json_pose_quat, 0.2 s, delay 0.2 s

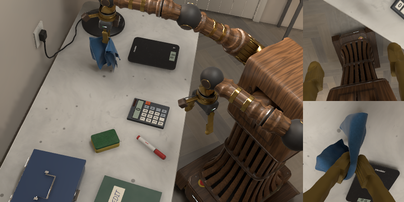R 500 -570 922, -1 -6 -100, -66 -75 5, 3. L 426 -62 919, 0 0 -100, 0 -100 0, 100. Camera 1096 444 1965, -42 -48 -77, -82 56 10
{"right": {"position": [0.500, -0.570, 0.922], "rotation": [0.028, 0.934, -0.355, 0.006], "gripper": 0.003}, "left": {"position": [0.426, -0.062, 0.919], "rotation": [0.001, -1.000, 0.000, 0.000], "gripper": 0.100}}

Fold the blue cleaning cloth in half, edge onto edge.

{"right": {"position": [0.536, -0.566, 0.921], "rotation": [-0.050, 0.723, -0.683, 0.085], "gripper": 0.000}}
